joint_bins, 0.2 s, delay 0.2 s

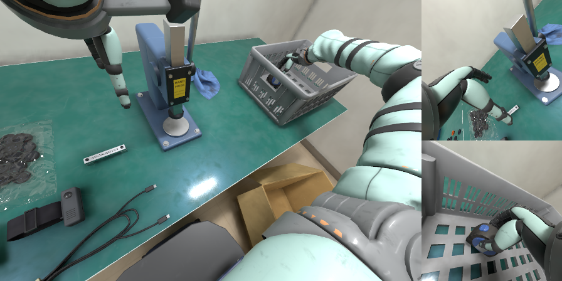R joints -54 117 42 56 148 -41 14, 542 -687 91, 12 17 -98, 82 -57 0, 26, tips 13 18 104, 17 56 105, 3 57 105. L joints 142 40 -78 108 125 -111 135, 465 -54 258, 0 0 -100, -100 0 0, 81, tips 13 10 103, 18 -89 104, 3 -90 105. Torso joints 98. Camera 235 -50 425, 36 -41 -84, -52 -83 19

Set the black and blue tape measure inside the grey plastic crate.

121 131 128 127 136 133 121 36 128 128 128 128 128 128 128 128 128 128 128 128 128 128 128 128 255 128 128 128 128 128 128 128 128 128 128
